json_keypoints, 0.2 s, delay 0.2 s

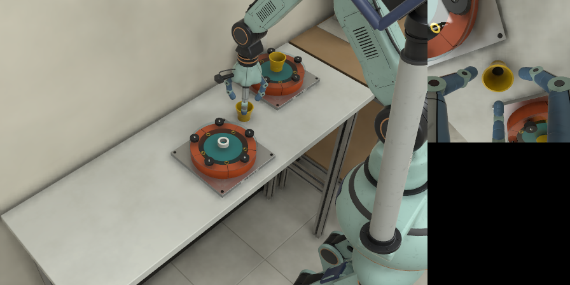R 449 -35 908, 0 0 -100, 54 -84 0, 70, tips 0 -44 146, 36 21 146, -37 21 146. Base. Camera -186 945 1932, 42 -55 -72, -79 -61 1
{"arm": {"points": [449.4, -35.0, 1027.7, 424.8, 3.0, 907.8, 473.4, -72.5, 907.6], "thumb": [0.0, -44.3, 146.3], "index": [36.4, 21.1, 146.2], "middle": [-36.7, 21.1, 146.0]}, "base": [0.0, 0.0, 0.000]}

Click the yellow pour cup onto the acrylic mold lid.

{"arm": {"points": [450.0, -34.2, 1025.7, 423.8, 6.3, 905.8, 475.8, -74.5, 905.6], "thumb": [0.0, -46.1, 146.6], "index": [40.0, 23.1, 146.3], "middle": [-40.3, 22.6, 146.1]}, "base": [0.0, 0.2, 0.000]}
